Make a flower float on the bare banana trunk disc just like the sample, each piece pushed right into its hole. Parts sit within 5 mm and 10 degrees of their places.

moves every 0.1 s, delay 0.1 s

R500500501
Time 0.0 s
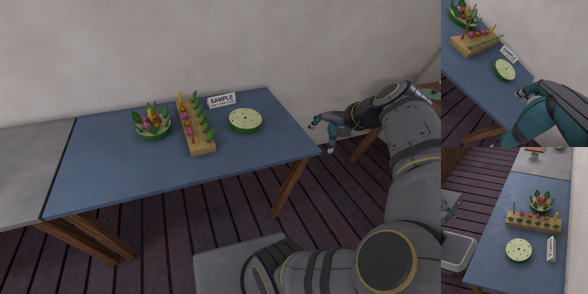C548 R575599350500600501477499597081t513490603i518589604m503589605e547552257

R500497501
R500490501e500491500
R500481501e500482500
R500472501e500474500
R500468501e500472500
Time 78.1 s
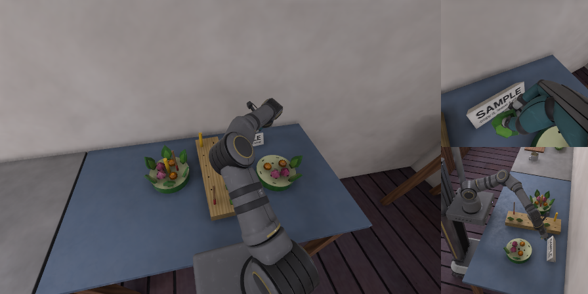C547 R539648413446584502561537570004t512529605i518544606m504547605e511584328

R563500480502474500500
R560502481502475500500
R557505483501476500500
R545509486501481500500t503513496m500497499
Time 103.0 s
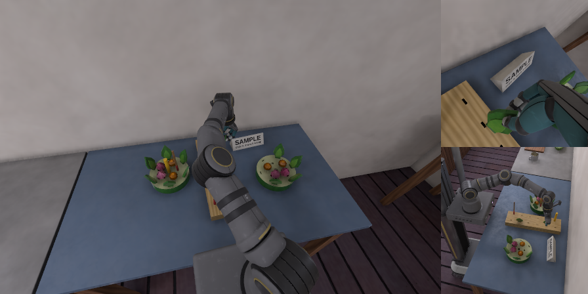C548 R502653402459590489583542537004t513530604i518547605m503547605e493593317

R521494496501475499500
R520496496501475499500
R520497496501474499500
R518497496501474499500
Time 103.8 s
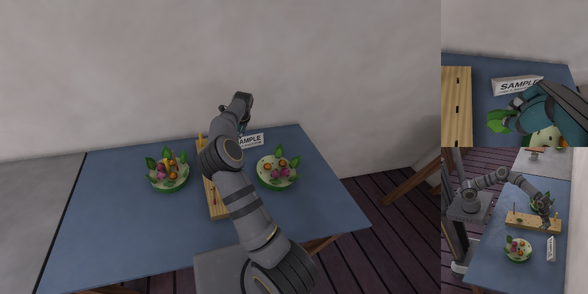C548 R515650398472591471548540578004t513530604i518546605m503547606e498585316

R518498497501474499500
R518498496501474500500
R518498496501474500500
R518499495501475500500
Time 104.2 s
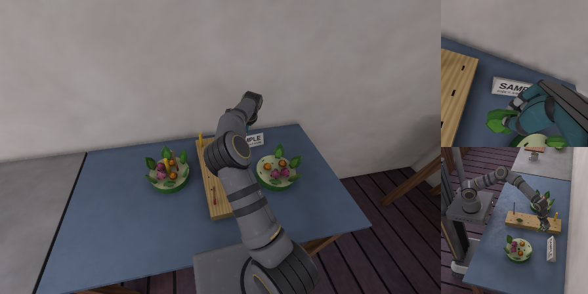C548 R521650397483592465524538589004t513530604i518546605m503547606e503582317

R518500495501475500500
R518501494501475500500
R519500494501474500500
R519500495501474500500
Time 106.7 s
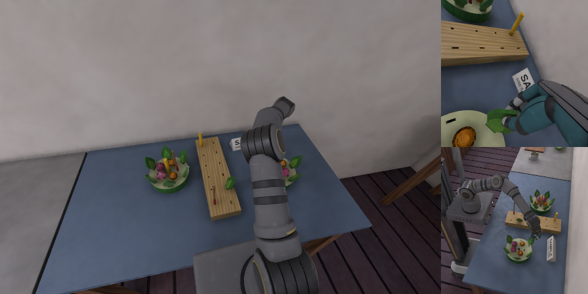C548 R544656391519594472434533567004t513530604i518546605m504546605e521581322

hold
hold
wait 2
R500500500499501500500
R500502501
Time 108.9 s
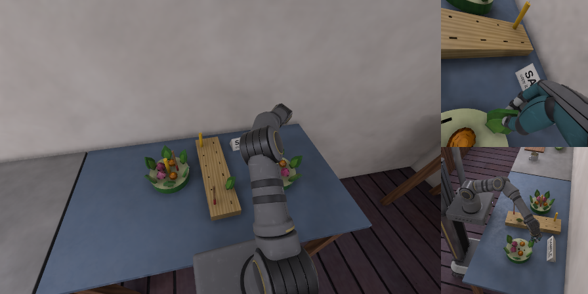C548 R544663392520594472434534567004t513530604i518546605m504546605e521585324

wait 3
R501499500t500507498i499495498
Rt500503499i500498499m500498499
R501498500t500499500i500501500m500501500
R500497500
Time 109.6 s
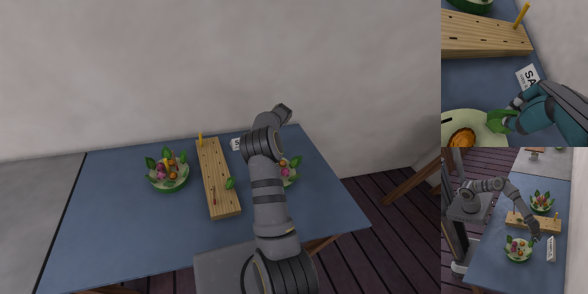C547 R546661398520594472434534567005t513529605i518547605m504546605e523583330

R498492502t500499500i500502500m500502500
R496486504t500498500i500502500m500502500
R493478505500503500500t500496500i500504500m500504500
R491474503500506500500t500492500i500509500m500510500
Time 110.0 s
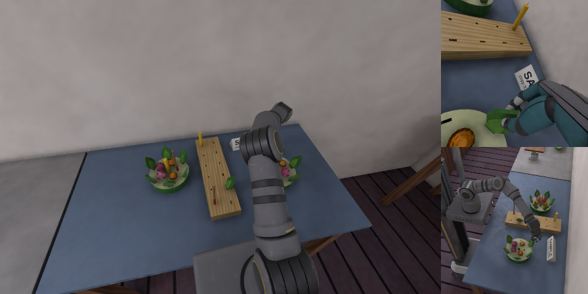C547 R545658398520594473434534567009t513527605i518549605m504549605e523581329

R490477497500513499500t500494500
R489483491500519499500i500506500
R490489487500523498500
R490492486500524498500
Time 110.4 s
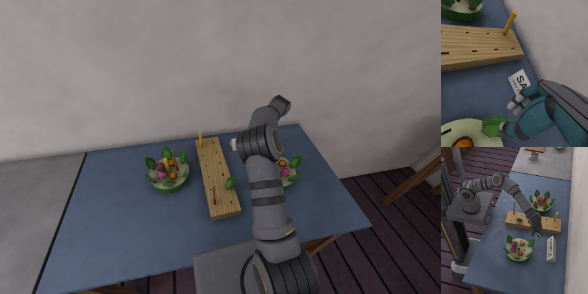C548 R539653391516594470446534577024t513521605i518557605m504558605e516578319

R490494486500524498500
R490495485499525498500
R491495485499525498500
R492496484499525498500
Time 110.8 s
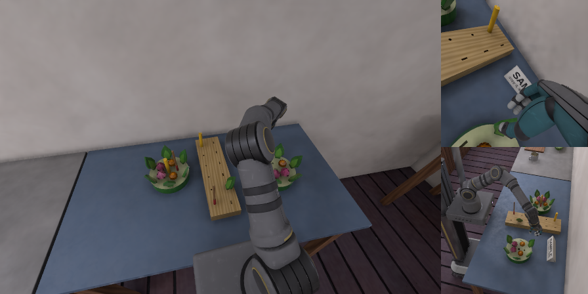C547 R538649392509594466469535588025t513521605i518558605m504558605e512571319

R492496484499525498500
R491497483499525498500
R490498483498525498500
R490499483498524499500e478499485
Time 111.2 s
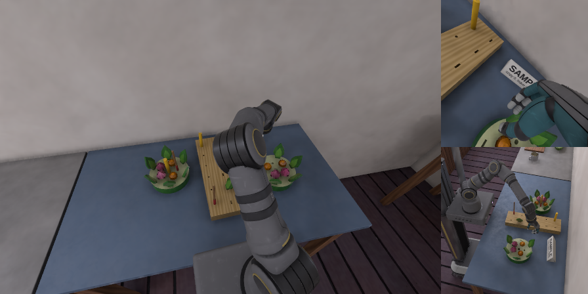C547 R534648387501593464496536593025t513521605i518558605m504558605e506568313

R490499483498524499500
R491499483498524499500
R492499483498525499500
R492500483498525499500
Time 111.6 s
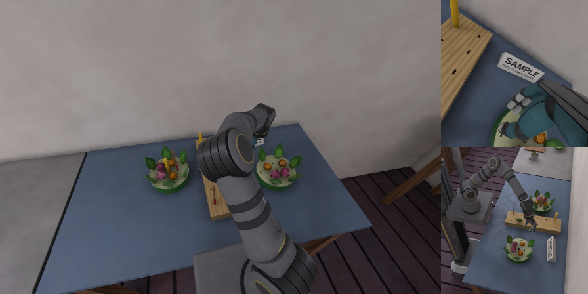C547 R531648381492592463523538590025t513521605i518558605m504558605e499568308

R491500483498525499500
R491500483498525499500
R492500483498525499500
R492500483497525499500
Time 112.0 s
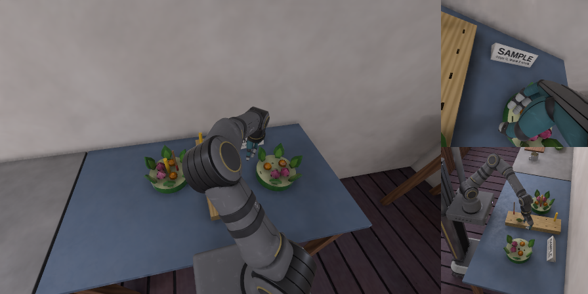C547 R527648376482592465548539579025t513521605i518558605m504558605e493569304

R491500483497525499500e480509488
R490500482497524500500e481510488
R490501482498524500500
R490501482498524500500
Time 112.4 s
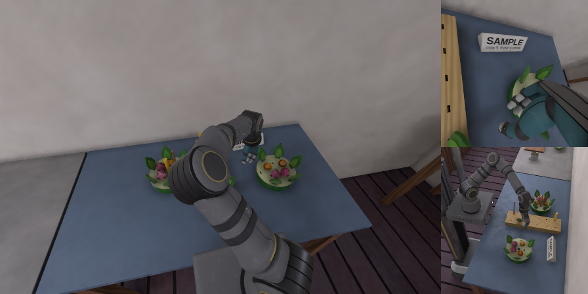C548 R522650364473591469568541561025t513521605i518558605m504558605e484573294

R490502482498525500500
R490503482497525500500
R490504482498524501500
R490506484498521501500
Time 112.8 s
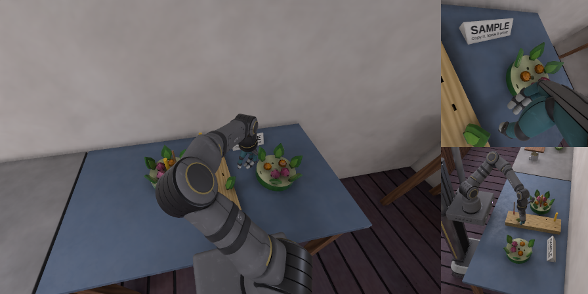C547 R520649364465590476582542539025t513521605i518558605m504558605e483574296

R491507487498516501500
R493508491498511500500
R496506495499506500500
hold
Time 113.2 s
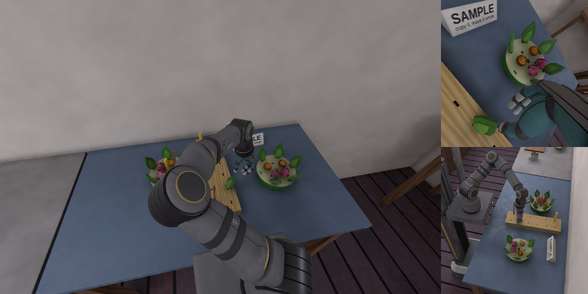C547 R517651360460590481587543522025t513521605i518558605m504558605e480575293

hold
hold
R498505500
R495510500499500499500
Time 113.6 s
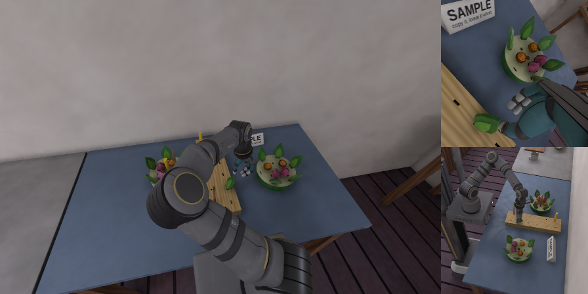C547 R516652360460590481588543521025t513521605i518558605m504558605e480576293

R492518499
R490523498499500499500
R490523498e492512500
R492518498
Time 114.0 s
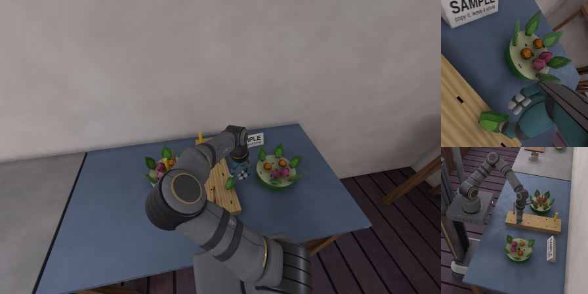C547 R513658359461590480588542521025t513521605i518558605m504558605e479579294

R495511499
hold
hold
hold
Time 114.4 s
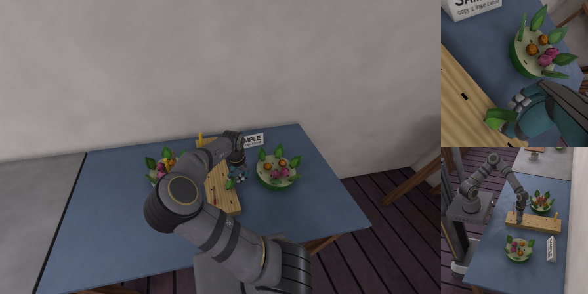C548 R510663353461590481588542520025t513521605i518558605m504558605e475582288

hold
Rt500506500i500495500m499495500
hold
Rt500506500i500495500m500495500
Rt500505500i500495500m500494500
Rt500505500i500495500m500495500
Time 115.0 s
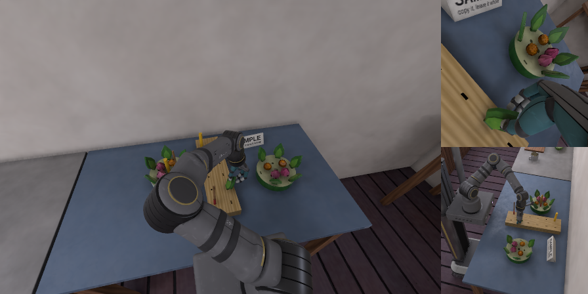C548 R510663353461590481588542520014t513527605i518553605m503553605e475582288

Rt500505500i500495500m500494500
Rt500506500i499494500m500494500
Rt500500499i499494500m500494500
Rt500503499i500498499m500499499
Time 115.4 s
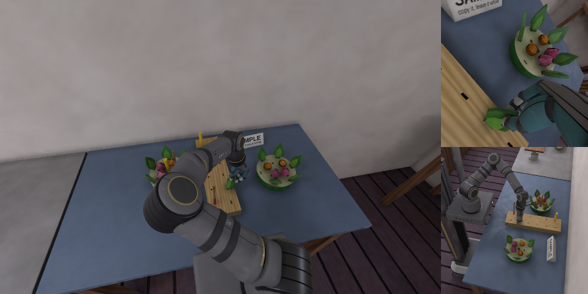C548 R510663353461590481588542520005t513530606i518547606m503547606e475582288

Rt501509497i500497498m500498498
Rt501514496i500496498
hold
R500496501t501511497i499494498m501496499
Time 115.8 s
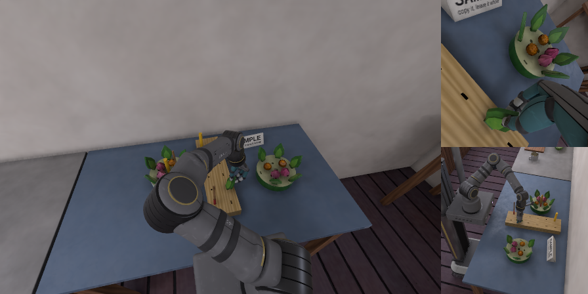C547 R512661359461590480588542521004t513531605i518547606m503547606e477580294

R501490501m501496498
R503482502500497500500
R505474502500492500500
R508473504500483499500
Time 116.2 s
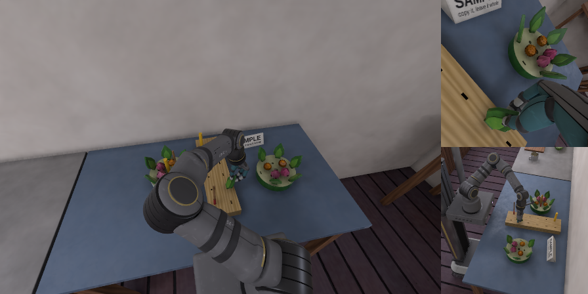C547 R512658359462590480588542522004t513531605i517547606m504547605e478578293

R510477507500473499500
R511485510500465499500
R512490511501461499500e515483503
R511493510501459499500e516482503
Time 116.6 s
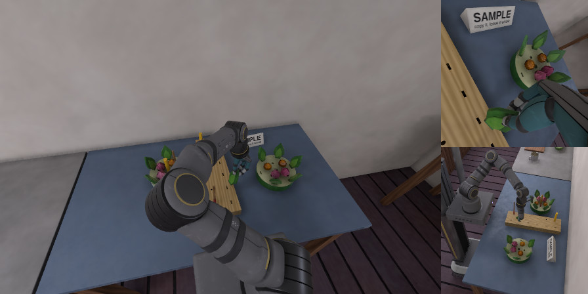C548 R513653355470590470578542547004t513531605i517547606m504547605e480574287

R510494508501459499500e518481502
R510495508501459499500e521479502
R511496508501459500500e524479503
R510497508501459500500
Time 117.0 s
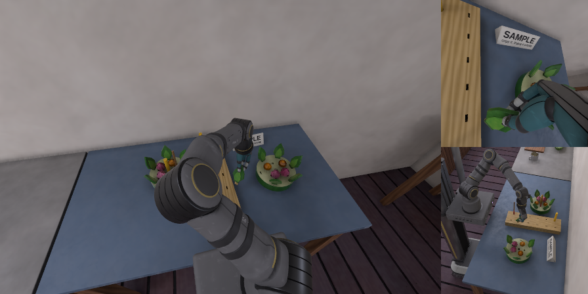C548 R517651357488591460549540578004t513531605i517547606m504547605e486568287

R510497507501459500500
R510498507502459500500
R510498507502458500500
R511499507502458500500
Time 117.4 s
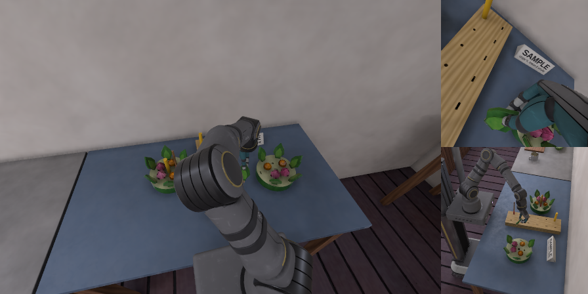C548 R521650359507592460508539592004t513531605i517547606m504547605e496561289

R511499507501459500500e529489508
R511499507501459501500e526492509
R510498506501459501500
R510497506501458501500
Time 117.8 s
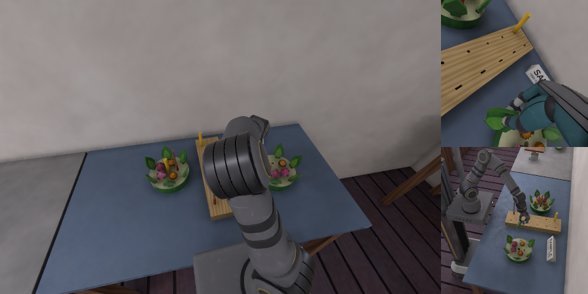C547 R527648368524592469465538585004t513531605i517547606m504547605e508556298

R511497505501458501500
R511498505501459501500
R511500505501459501500
R511501506501459501500
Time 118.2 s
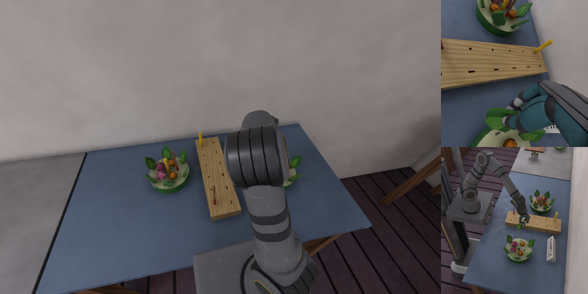C547 R531647370534593484429537560004t513531605i517547606m504547605e515555301

R512502506500458501500
R513503505500459501500e508508518
R513504504500459501500e507509518
R512505504500460502500e507510518
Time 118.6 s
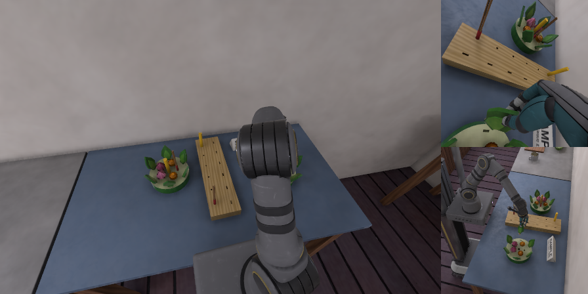C547 R535648372537593501409536521004t513531605i517547606m504547605e518557306

R512507505500462502500
R510511504500469501500
R507515502500479500500
R503514500500489500500
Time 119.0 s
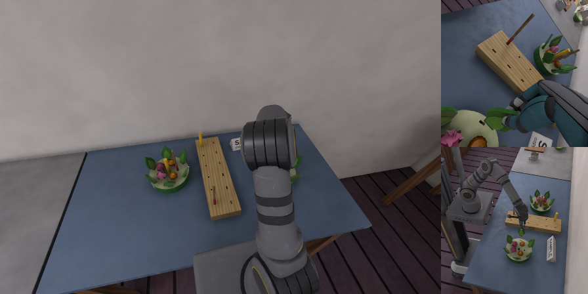C548 R537653368532594515407534484004t513531605i517547606m504547605e518563306

R501509500
hold
hold
Rt500510496m500497499
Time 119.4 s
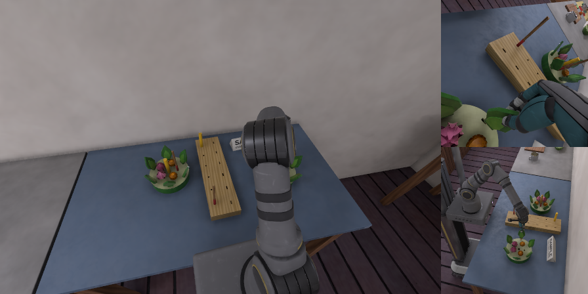C548 R537656368531594517409534478004t513531605i517547606m504547605e518564307

hold
R501500501
R502501501498499499500
R502502502497497498500
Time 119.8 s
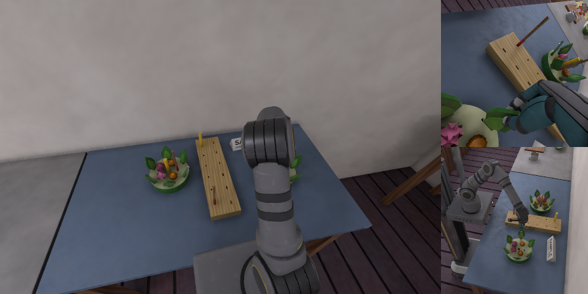C548 R537656368531594517409534478004t512531604i517547606m504548606e518564307

R502504502497497498500
R502505502
R501506501
R501506500
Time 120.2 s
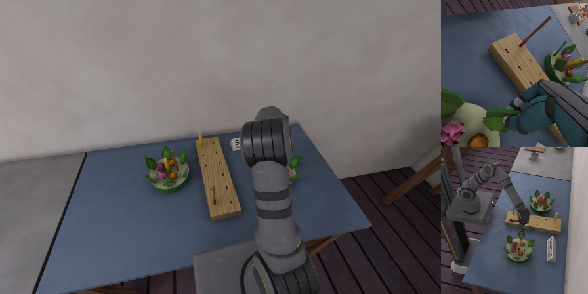C548 R538658369532593515410535474004t512531604i517547606m504548606e518566309

R500506500
R500506501
R500500500
R501499501
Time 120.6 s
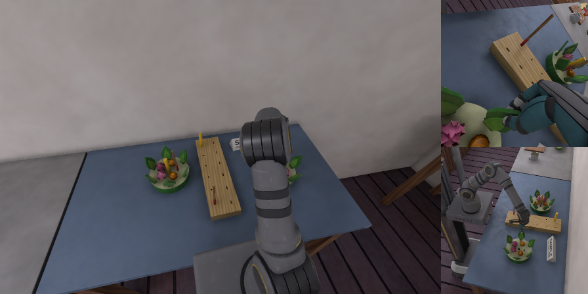C548 R537659369532593516410535474004t512531604i517547606m504547606e518566309

hold
hold
hold
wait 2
R500498501
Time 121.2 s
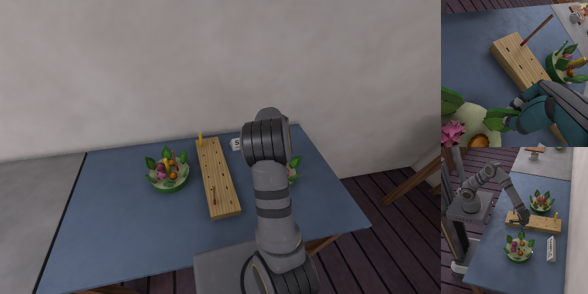C548 R538659369532593515410535474004t512531604i517547606m504548606e518566309

R500497501
R500495501499502502500
R500495500499503505500
R500497500499503505500
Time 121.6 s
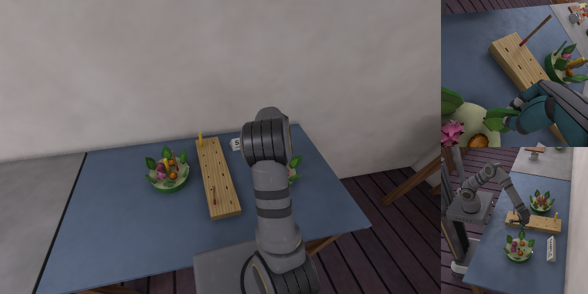C548 R537657369531594514409534476004t512531604i517547606m504548606e518566309

R501501500
R500504500
R500506500t501509497m500496498
R500506500
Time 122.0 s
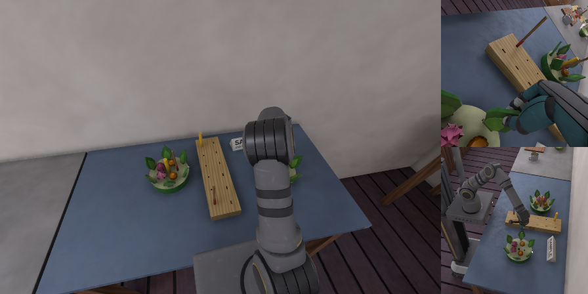C548 R537658369528595514408531477004t512531604i517547606m504548606e519566310

R501506500500500501500
R501506500
R501506500
R500506500500500500500
